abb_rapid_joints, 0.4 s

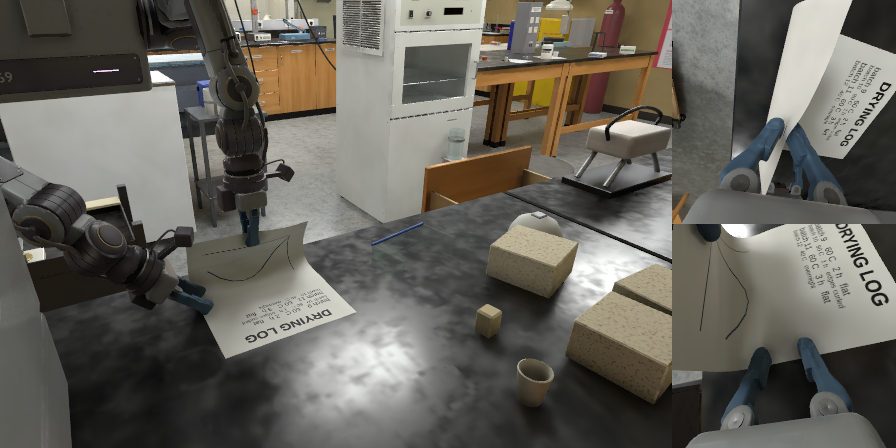R joints 68 -2 63 56 17 -17 65, 393 117 927, 0 71 -71, 100 1 0, 30. L joints 120 -8 -8 112 -11 -6 -85, 354 224 993, 4 0 -100, 100 0 4, 1. Torso joints 735. Base. Camera 1043 4 1362, -78 44 -44, 49 87 0
T_ROB_R: MoveAbsJ [68.1,-1.6,63.4,55.8,16.7,-16.5,65.4], vmax, fine, tool0;
T_ROB_R: g_MoveTo 30.1;
T_ROB_L: MoveAbsJ [120.2,-8.2,-8.2,112.0,-11.1,-6.0,-85.2], vmax, fine, tool0;
T_ROB_L: g_MoveTo 1.2;
Set_torso [735.4];
Set_base [0.0,0.0,0.0];

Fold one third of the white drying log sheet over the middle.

T_ROB_R: MoveAbsJ [67.9,-1.8,63.3,55.5,16.8,-16.6,65.3], vmax, fine, tool0;
T_ROB_L: MoveAbsJ [104.9,-3.9,-7.9,77.7,-12.2,-42.6,-82.3], vmax, fine, tool0;
T_ROB_L: g_MoveTo 0.4;
Set_base [0.0,0.1,0.0];
